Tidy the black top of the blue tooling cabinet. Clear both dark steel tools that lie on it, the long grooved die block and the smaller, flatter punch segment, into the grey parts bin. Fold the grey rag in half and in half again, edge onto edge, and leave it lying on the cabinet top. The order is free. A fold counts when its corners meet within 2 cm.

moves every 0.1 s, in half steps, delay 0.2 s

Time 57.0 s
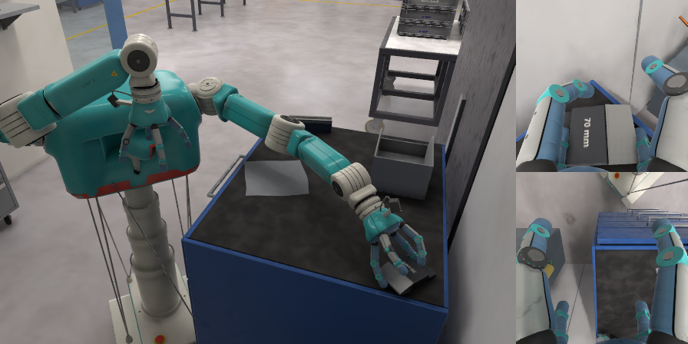C534 R440614440501600500591499542126t500427623i572500623m500572623r428500623e375593437 L574653393548544424446447435117t500561623i520500623m500431623r431500623e515634497

Li495500500
Li494500499
Li494500499
Li495500500
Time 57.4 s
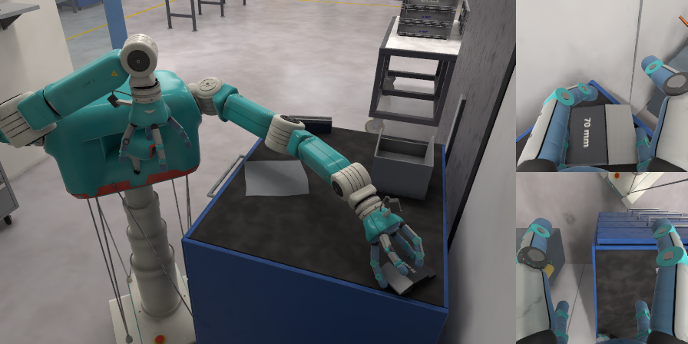C534 R440614440501600500591499542126t500427623i572500623m500572623r428500623e375593437 L574653393548544424446447435117t500561623i515500623m500431623r431500623e515634497

Li496500500
Li496500500
Li495500500
Li495500500
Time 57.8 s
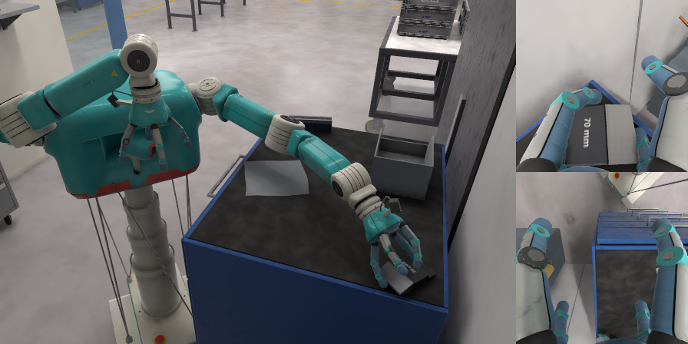C534 R440614440501600500591499542126t500427623i572500623m500572623r428500623e375593437 L574653393548544424446447435117t500561623i509500623m500431623r431500623e515634497

Lt500489500i495500497m500508502r507500502
Lt500480500i486500490m500522504r521500504
Lt500472498i478500481m500536503r535500503
Lt500475497i478500480m500542501r542500501
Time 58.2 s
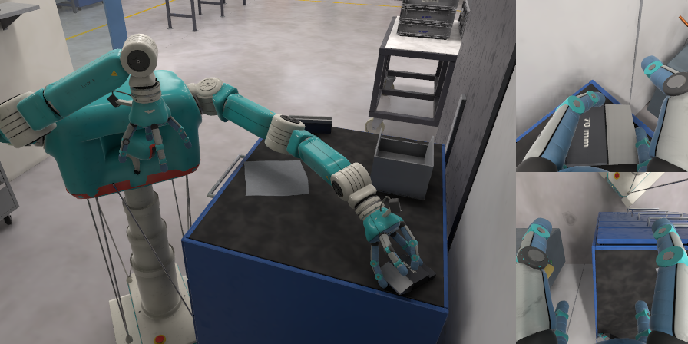C534 R440614440501600500591499542126t500427623i572500623m500572623r428500623e375593437 L574653393548544424446447435115t500559623i504500623m500431623r431500623e515634497

Lt500485497i487500488
Li497500498m500541500
Lt500499500i503500505
Lt500501501
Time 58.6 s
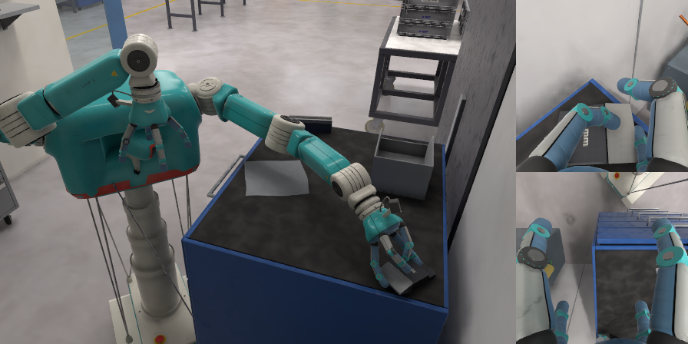C534 R440614440501600500591499542126t500427623i572500623m500572623r428500623e375593437 L574653393548545424446447434082t500529621i482500604m500434624r435500624e515634497

Li502500502
Li500500499
Li499500498
Li499500499
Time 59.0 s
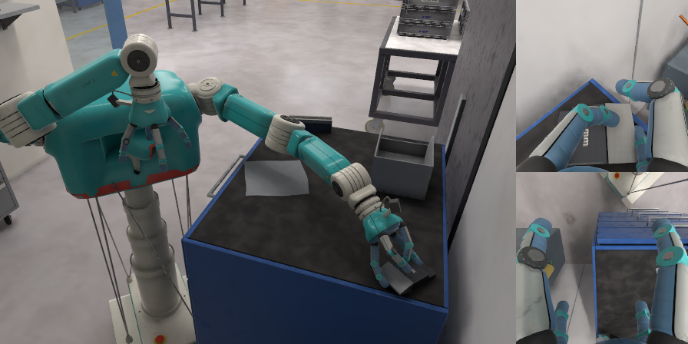C534 R440614440501600500591499542126t500427623i572500623m500572623r428500623e375593437 L574653393548545424446447434082t500529621i484500607m500434624r435500624e515634497

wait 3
Li501500500
hold
hold
Li500500501
hold
